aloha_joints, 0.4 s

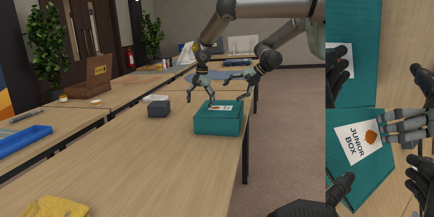R joints 54 35 -97 135 -4 -102 109, 445 -64 167, 77 -4 -63, 62 -16 77, 81, tips 0 -50 145, 23 49 147, 0 49 147, -23 49 146. L joints 99 0 -122 72 -60 11 -16, 606 -10 123, 12 -1 -99, 99 -1 12, 98, tips 0 59 145, 23 -58 146, 0 -57 146, -23 -57 147. Torso joints 774. Base. Camera 297 1179 480, 38 -88 -30, -92 -37 -9
[1.726, -0.003, -2.124, 1.260, -1.042, 0.193, -0.271, 0.78, 0.000, 0.059, 0.145, 0.023, -0.058, 0.146, 0.000, -0.057, 0.146, -0.023, -0.057, 0.147, 0.937, 0.618, -1.691, 2.362, -0.075, -1.779, 1.902, 0.64, 0.000, -0.050, 0.145, 0.023, 0.049, 0.147, 0.000, 0.049, 0.147, -0.023, 0.049, 0.146, 0.774, 0.000, 0.000, 0.000]

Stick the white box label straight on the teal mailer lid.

[1.695, -0.012, -2.138, 1.231, -1.023, 0.181, -0.285, 0.78, 0.000, 0.058, 0.145, 0.023, -0.058, 0.147, 0.000, -0.058, 0.147, -0.023, -0.057, 0.147, 0.888, 0.772, -1.604, 2.406, 0.025, -1.700, 1.896, 0.93, 0.000, -0.069, 0.145, 0.023, 0.068, 0.147, 0.000, 0.067, 0.147, -0.023, 0.067, 0.147, 0.774, 0.000, 0.000, 0.000]
